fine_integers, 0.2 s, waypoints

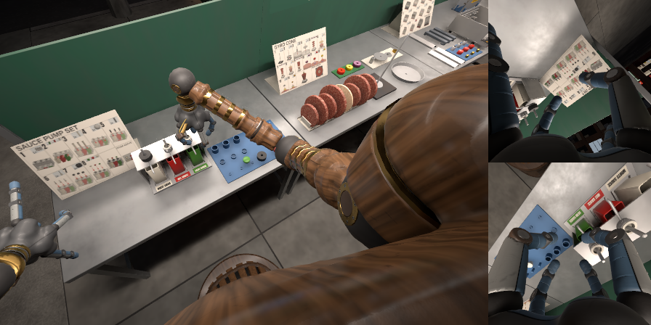R 679 -127 1057, 1 0 -100, 100 7 1, 70, tips 0 -45 179, 45 0 179, 0 45 179, -45 0 179. L 570 439 1082, 75 2 -66, -3 100 0, 57, tips 0 39 179, 146 0 158, 0 -38 179, -145 0 158. Base. Camera 96 -30 1773, 45 -25 -86, -48 -88 0
67934,-12685,105714,21348,22968,133,7006,0,-4480,17894,4490,-37,17887,23,4486,17911,-4457,3,17890,57007,43933,108165,-311,22898,107,5721,0,3858,17850,14591,0,15771,-45,-3823,17881,-14521,1,15836,0,0,0

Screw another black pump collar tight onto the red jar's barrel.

65080,-21326,101657,18529,25320,-49,6998,0,-4482,17889,4502,-36,17882,-48,4465,17905,-4468,-7,17884,57014,43930,108181,-300,22859,137,5769,0,3878,17859,14590,0,15790,-44,-3855,17892,-14649,1,15788,9,22,-2
